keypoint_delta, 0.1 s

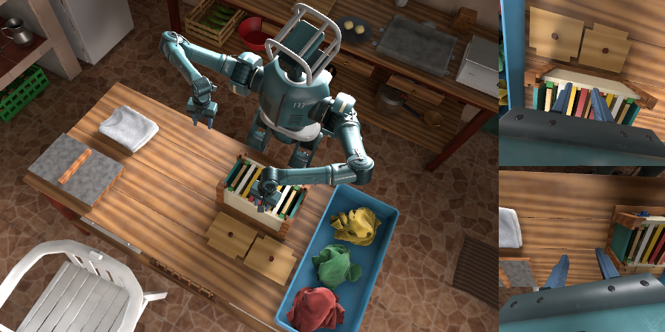R -118 1226 863, -2 100 -8, 97 0 -24, 50. L 127 1301 541, -4 100 -8, -88 0 48, 36. Base. Camera 1548, 5 88 48, 100 -6 0

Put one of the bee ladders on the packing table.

R500500500500500500500500500 L541497515505500510505500510 B500500500
